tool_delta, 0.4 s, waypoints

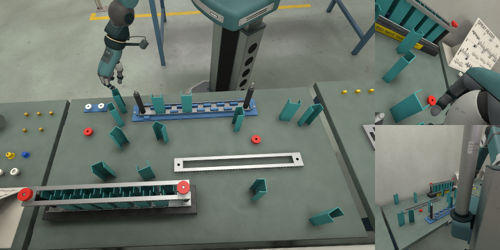R -282 588 520, -7 100 5, -60 0 -80, 7, tips 15 31 124, 15 63 125, 7 43 74. Base. Camera 773, -4 86 50, 100 4 0

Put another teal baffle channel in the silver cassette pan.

R468516537501508518499t500500500i500500500m500500500 B500500500
